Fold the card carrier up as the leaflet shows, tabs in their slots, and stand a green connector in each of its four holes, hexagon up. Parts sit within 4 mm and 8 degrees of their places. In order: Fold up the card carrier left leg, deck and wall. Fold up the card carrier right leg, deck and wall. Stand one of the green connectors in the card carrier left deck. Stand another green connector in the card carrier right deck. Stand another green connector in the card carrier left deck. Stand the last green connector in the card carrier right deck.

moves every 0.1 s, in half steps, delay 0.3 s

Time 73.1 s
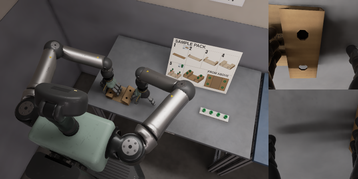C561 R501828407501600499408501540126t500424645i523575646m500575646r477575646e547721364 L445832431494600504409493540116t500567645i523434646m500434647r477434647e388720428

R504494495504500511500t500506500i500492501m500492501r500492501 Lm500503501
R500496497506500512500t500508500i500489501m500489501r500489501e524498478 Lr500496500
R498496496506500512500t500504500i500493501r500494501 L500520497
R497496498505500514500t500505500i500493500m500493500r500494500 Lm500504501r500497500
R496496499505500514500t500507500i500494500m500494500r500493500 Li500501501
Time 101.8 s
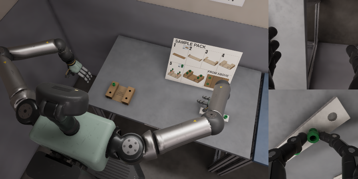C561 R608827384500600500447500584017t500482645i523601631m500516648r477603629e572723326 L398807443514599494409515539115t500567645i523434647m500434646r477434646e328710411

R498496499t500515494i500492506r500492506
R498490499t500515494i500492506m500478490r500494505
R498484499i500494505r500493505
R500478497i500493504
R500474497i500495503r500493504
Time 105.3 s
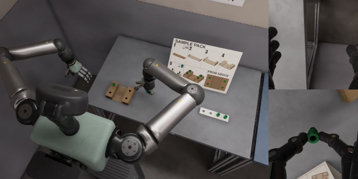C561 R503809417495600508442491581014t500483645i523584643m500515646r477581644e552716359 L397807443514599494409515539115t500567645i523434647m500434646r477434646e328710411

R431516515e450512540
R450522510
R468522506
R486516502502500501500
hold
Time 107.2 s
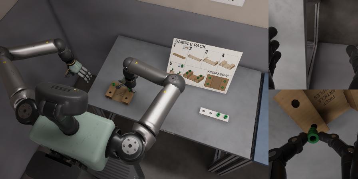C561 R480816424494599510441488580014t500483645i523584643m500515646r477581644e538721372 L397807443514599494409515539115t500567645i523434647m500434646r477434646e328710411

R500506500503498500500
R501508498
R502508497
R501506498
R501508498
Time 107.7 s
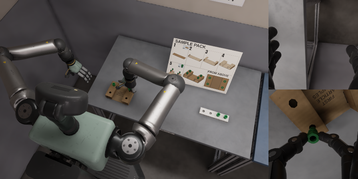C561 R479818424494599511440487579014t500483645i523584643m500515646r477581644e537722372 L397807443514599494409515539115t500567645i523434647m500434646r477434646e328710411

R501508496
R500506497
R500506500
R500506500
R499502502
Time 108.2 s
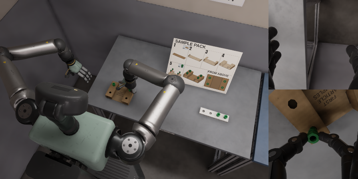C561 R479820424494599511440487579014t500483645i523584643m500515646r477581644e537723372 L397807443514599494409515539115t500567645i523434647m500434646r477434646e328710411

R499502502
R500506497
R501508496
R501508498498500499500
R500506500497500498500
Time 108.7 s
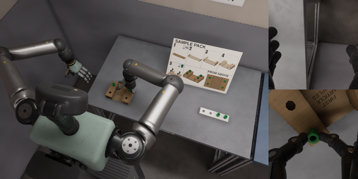C561 R479822425494599511440487579014t500483645i523584643m500515646r477581644e536724373 L397807444514599494409515539115t500567645i523434647m500434646r477434646e328710411

R501498496502500501500
R502496497
hold
hold
hold
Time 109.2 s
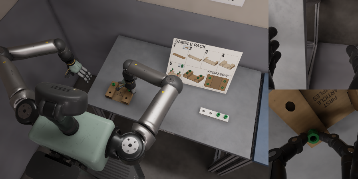C561 R479822425494599511440487579014t500483644i523584643m500515646r477581644e536725373 L397807444514599494409515539115t500567645i523434647m500434646r477434646e328710411

hold
Rt500510496i500503498m500485494r500499500
Rt500502499i500501500m500496499r500499500
Rt500499500m500501500r500501500
Rr500501500
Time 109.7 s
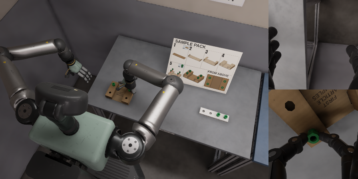C561 R479822425494599511440487579014t500483644i523584643m500515647r477580644e536725373 L397807443514599494409515539115t500567645i523434647m500434646r477434646e328710411

Rt500499500
Rt500499500i500499501m500500499
Rt500496500i500503498m500504499r500504498
Rt500492500i500509494m500507499r500511493
Ri500507495m500506500r500515490
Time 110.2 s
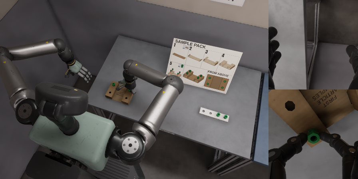C561 R479822425494599511440487579018t500481645i523585643m500517647r477581644e536725373 L397807443514599494409515539115t500567645i523434647m500434646r477434646e328710411

Rt500496500i500513491m500503500r500514490
Rt500498500i500508494m500502500r500512491
R501494496t500497500i500508494m500503500r500508494
R501486496i500504497r500505496
R501476498t500498500i500504497
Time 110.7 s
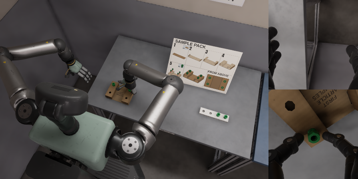C561 R479822425494599511440487579031t500475645i523594637m500524646r477599632e536725373 L397807443514599494409515539115t500567645i523434647m500434646r477434646e328710411

R511468496498502499500i500504497
R544464486498504499500i500504496r500501499
R575468474498506499500i500504496
R594482469498508499500
R601496466497508500500i500502498e558492446
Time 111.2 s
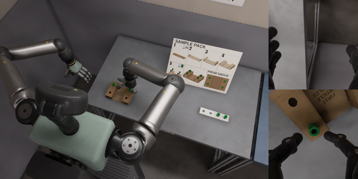C561 R483816424494599511441488580036t500473645i523598633m500526646r477601631e540721371 L397807444514599494409515539115t500567645i523434647m500434646r477434646e328710411

R601502466496508499500e556490447
R597502468497508498500
R597504468498506499500
R597510466498506499500
R600506468497508498500
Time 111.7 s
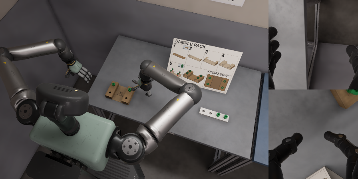C561 R509814416496599509447490584036t500473645i523596635m500526646r477601630e556718355 L398807444514599494409515539115t500567645i523434647m500434646r477434646e328710411

R600506468497508498500e529494452
R597504468498508499500
R596504470498508499500
R597502468497508498500
R597500468497508498500
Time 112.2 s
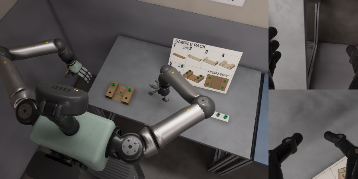C561 R536816407497600507453492588036t500473645i523596635m500526646r477601630e567718339 L398807443514599494409515539115t500567645i523434647m500434646r477434646e328710411

R597498468498508499500
R598498467498508499500e511494466
R598494467497508498500
R595492467497508498500
R597492466498508499500
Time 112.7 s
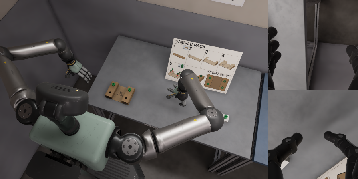C561 R563817398499600505460495591036t500473645i523596635m500526646r477601630e572718326 L398807443514599494409515539115t500567645i523434647m500434646r477434646e328710411

R597492466498506499500
R597490466497506498500
R595490467497508498500e500492503
R595490467497508498500
R593492468497508498500
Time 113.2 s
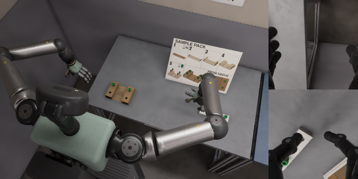C561 R589815389499600503466497594036t500473645i523596635m500526646r477601630e574718320 L398807443514599494409515539115t500567645i523434647m500434646r477434646e328710411

R584496469498508499500
R573498473498506499500
R557504478
R539508485500502497500
R519504492500502497500
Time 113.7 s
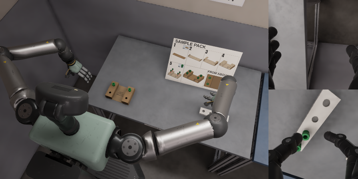C561 R615814381499600500473500596036t500473645i523596635m500526646r477601630e573719324 L398807443514599494409515539115t500567645i523434647m500434646r477434646e328710412

hold
hold
hold
R498498499
R498502499500506500500
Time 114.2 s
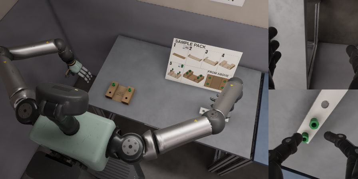C561 R619815379500600500474500597036t500473645i523596635m500526646r477601630e572720326 L398807443514599494409515539115t500567645i523434647m500434646r477434646e328710412

R496510499500520500500
R496518499500532500500
R496522499500536500500
R496522499500536500500
R497526498500534500500
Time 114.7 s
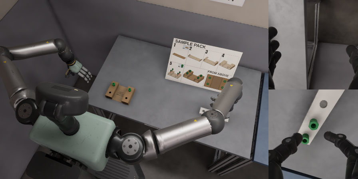C561 R619818379500600500487500599036t500473645i523596635m500526646r477601630e572722327 L398807443514599494409515539115t500567645i523434647m500434646r477434646e328710412

R497530498500526500500
R497526498501516498500
R497518500
R497508498
R497500498
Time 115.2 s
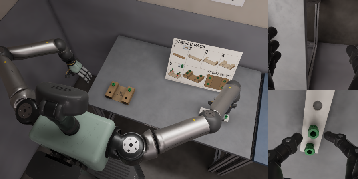C561 R619826380500600500514500599036t500473645i523595635m500526646r477601630e571727329 L398807443514599494409515539115t500567645i523434647m500434646r477434646e328710412

hold
Rt500502500i500507494m500498500
Rt500505500m500496500
hold
Rt500504500m500496500
Rt500504500m500496500
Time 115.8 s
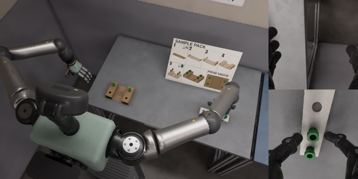C561 R619827380500600500514500599033t500474645i523598633m500525646r477601630e571728329 L398807443514599494409515539115t500567645i523434647m500434646r477434646e328710412

Rt500504500m500496500
Rt500504500m500496500
Rt500504500m500496500
Rt500504500m500496500
Rt500504500m500496500
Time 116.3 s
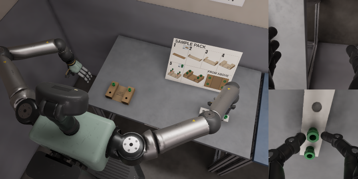C561 R619827380500600500514500599022t500479645i523600631m500519646r477601630e571728329 L398807443514599494409515539115t500567645i523434647m500434646r477434646e328710412

R497496498t500501500m500498500
R497490498t500506498i500500499m500490496r500499500
R498484499t500511495i500497502m500481492r500496503
R498476499t500514494i500494505m500478490r500493505
R497472498i500494504m500480491r500494505
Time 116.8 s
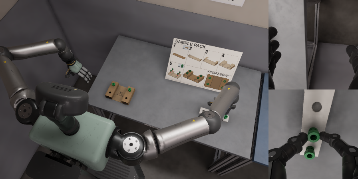C561 R619826380500600500514500599017t500482645i523600631m500517647r477601631e571728329 L398807443514599494409515539115t500567645i523434647m500434646r477434646e328710412

R497464498t500514495i500496503m500479491r500496503
R497464498i500496502r500498501
R497478498i500494504
hold
Ri500494504r500502499
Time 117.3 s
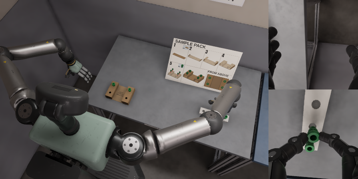C561 R619819380500600500514500599014t500483644i523592638m500515646r477590639e572724327 L398807443514599494409515539115t500567645i523434647m500434646r477434646e328710412

hold
Ri500498501
hold
R497496498
R496496499
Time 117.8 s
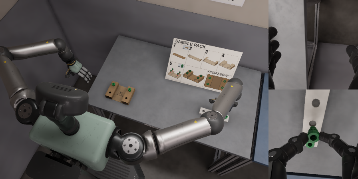C561 R619818380500600500514500599014t500484644i523584643m500515646r477587641e572723327 L398807443514599494409515539115t500567645i523434647m500434646r477434646e328710412

Ri500499500
R497498498
Ri500498501
R497498498i500497501
R466490505502496501500e504486485
R425480516502490501500
R400478522503488500500i500497501
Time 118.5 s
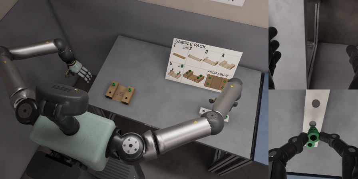C561 R618818380500600500514500599014t500484644i523583643m500515646r477589640e572723327 L398807443514599494409515539115t500567645i523434647m500434646r477434646e328710412

R392486523503486500500
R393494524503486500500
R392496526502486501500e500494503
R392496526503488502500
R392494526503488502500
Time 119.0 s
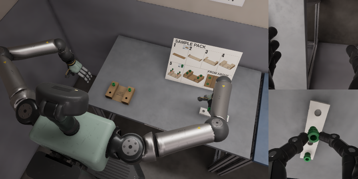C561 R594814386501600502503498600014t500484644i523578645m500515646r477589640e574720317 L398807443514599494409515539115t500567645i523434647m500434646r477434646e328710411

R393494522502486501500
R393492524502486501500
R392492526503486502500e488496539
R392490526503486502500e486490545
R393490524502486501500
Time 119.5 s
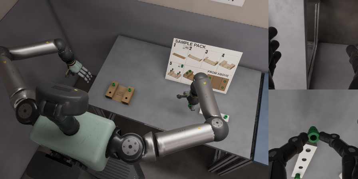C561 R568813393501600504491496600014t500484644i523578645m500515646r477589640e573720321 L398807443514599494409515539115t500567645i523434647m500434646r477434646e328710412

R395490523502486501500
R395490523503486502500
R395490523504486501500
R395492523503486500500e465480569
R393492524502486501500e460472572
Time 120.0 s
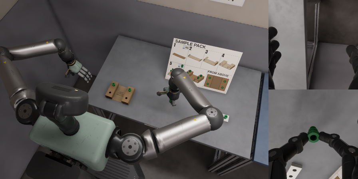C561 R539811400499600506478494597014t500484644i523578645m500515646r477589640e569719334 L398807443514599494409515539115t500567645i523434647m500434646r477434646e328710411

R396490524503488502500e456484567
R396492521503488502500e452496566
R396494521502486501500e449502567
R395494523503486502500e442500566
R397496522503486502500
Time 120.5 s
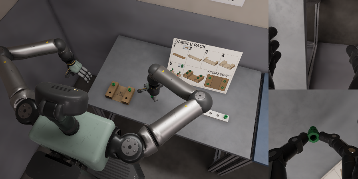C561 R510809408498600509466491594014t500484644i523578645m500515646r477589640e558715352 L397807443514599494409515539115t500567645i523434647m500434646r477434646e328710411

R397498522502486501500
R396500521503486502500
R396500521503486502500
R397504520504486501500e418502551
R399506521504486501500
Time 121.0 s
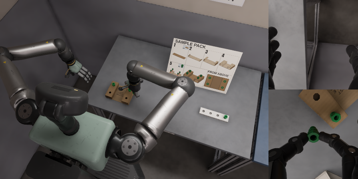C561 R481809415496599510454489588014t500484644i523578645m500515646r477589640e540716370 L397807443514599494409515539115t500567645i523434647m500434646r477434646e328710411

R407510520503488502500
R419514517503490502500
R437518513503490502500
R457524507502492501500
R479518501
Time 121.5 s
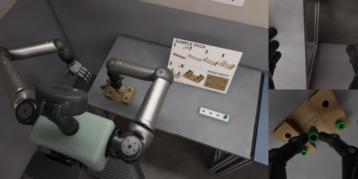C561 R454811421493599511444487582014t500484644i523578645m500515646r477589640e519718381 L397807444514599494409515539115t500567645i523434647m500434646r477434646e328710411

hold
R501500498
hold
hold
R501500496
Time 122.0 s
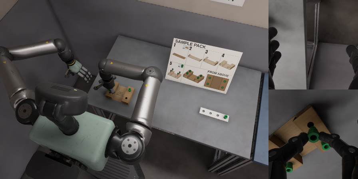C561 R446815423492599512440486579014t500484644i523578645m500515646r477589640e514721383 L397807444514599494409515539115t500567645i523434647m500434646r477434646e328710411

R500502493502498501500
R502504491503496500500
R503506492
R502506494502498501500
R502506497
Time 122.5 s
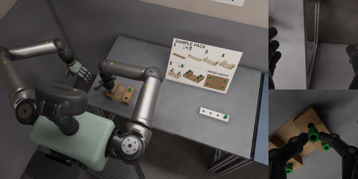C561 R446816422492599513439485578014t500484644i523578645m500515646r477589640e514722383 L397807443514599494409515539115t500567645i523434647m500434646r477434646e328710411

R501508498
R500508497
R500508497
R501508498
R501506498
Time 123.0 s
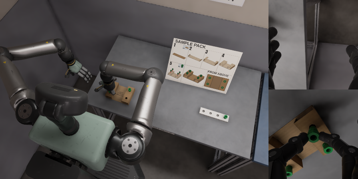C561 R446819422492599513439485577014t500484644i523578645m500515646r477589640e515723383 L397807444514599494409515539115t500567645i523434647m500434646r477434646e328710411

R498504499
R498504499
R500502500
R500504500
R500506500
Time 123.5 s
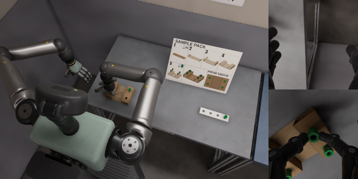C561 R445821422491599513439485577014t500484644i523578645m500515646r477589640e514725383 L397807443514599494409515539115t500567645i523434647m500434646r477434646e328710411

R501508498
R501508498500500497500
R501498498500500500500
R501496496
hold
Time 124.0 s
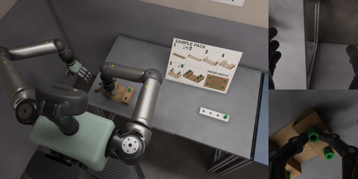C561 R445822423492599513439485578014t500484644i523578645m500516646r477589640e513726384 L397807443514599494409515539115t500567645i523434647m500434646r477434646e328710411

hold
hold
hold
Rm500480491
Rt500506498m500490497
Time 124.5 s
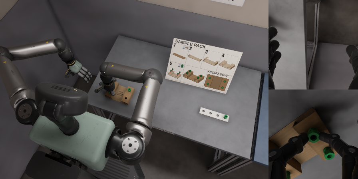C561 R445822423491599513439485578014t500484644i523578645m500516646r477589640e513726383 L397807443514599494409515539115t500567645i523434647m500434646r477434646e328710411

Rt500499500m500499500
Rm500501500
Rt500499500
R502500497t500499500m500500499
Rt500498500m500501500
Rt500494500i500503499m500505500r500502499
Rt500494500i500512494m500506500r500506495
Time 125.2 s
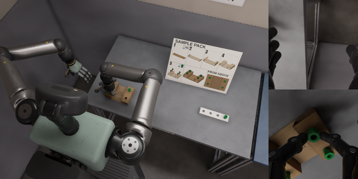C561 R445822423491599513439485578018t500482645i523578645m500518647r477589640e513726383 L397807443514599494409515539115t500567645i523434647m500434646r477434646e328710411

Ri500514492m500504500r500506496
Ri500514492r500508494
Ri500513491r500509492
Rt500499500i500511492r500507494
R501494498t500496500i500508494m500503500
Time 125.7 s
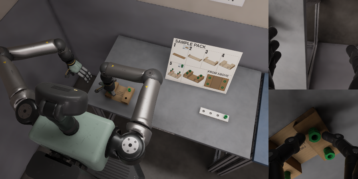C561 R445822423491599513439485578029t500476645i523589639m500523646r477594637e513726383 L397807443514599494409515539115t500567645i523434647m500434646r477434646e328710411

R501490498r500503497
R500482497t500497500
R501474496i500502498r500501499
R526466492500502500500i500502498
R566466483498506499500
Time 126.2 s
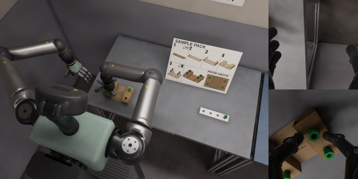C561 R445821423492599513439485578034t500473645i523601631m500525647r477601630e514725383 L397807443514599494409515539115t500567645i523434647m500434646r477434646e328710411

R594474476498508499500
R603486473498508499500e584484463
R605494472497508498500i500503497e576488460
R605500472497508498500e575494454
R603502473497508498500e573498450
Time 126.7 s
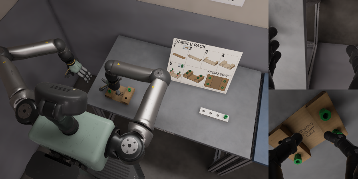C561 R460814419493599513442485580036t500472645i523601631m500526647r477603629e530720377 L397807443514599494409515539115t500567645i523434647m500434646r477434646e328710411

R603502473498510499500e572494445
R605502472497508500500
R606504473496508499500
R606506473497508498500
R602504475498508499500
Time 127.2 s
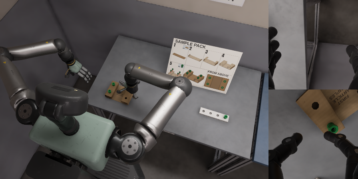C561 R491814412495599511449488585036t500472645i523601631m500526647r477602629e550718362 L397807444514599494409515539115t500567645i523434647m500434646r477434646e328710411

R603504473498508499500
R605504474498510499500e540498438
R605504474497510498500e532494444
R602504475497508498500e527498448
R603502473498508499500e524500445
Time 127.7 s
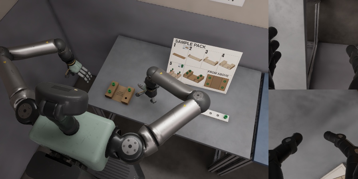C561 R517816405496600509455490589036t500472645i523601631m500526647r477602629e564719343 L397807443514599494409515539115t500567645i523434647m500434646r477434646e328710411

R603502473498508499500e522500449 Le505500504
R603500473498508499500e517498455
R603500473498508499500
R603502473497508498500
R605498474497508498500
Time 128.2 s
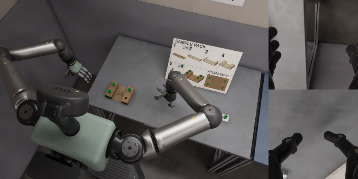C561 R546816399498600507462492592036t500472645i523601631m500526647r477602629e571718328 L398807443514599494409515539115t500567645i523434647m500434646r477434646e328710411

R603496473498508499500
R603494470498508499500
R601492469497508498500e502494491
R603492470497510498500
R600492471498510499500
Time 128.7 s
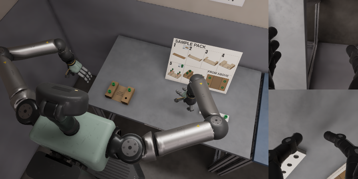C561 R574817391499600505470495595036t500472645i523601631m500526647r477602629e574719318 L398807443514599494409515539115t500567645i523434647m500434646r477434646e328710411

R601492469497508498500
R601490469497508498500
R600490468497508498500
R595492467497508498500
R586494473498506499500
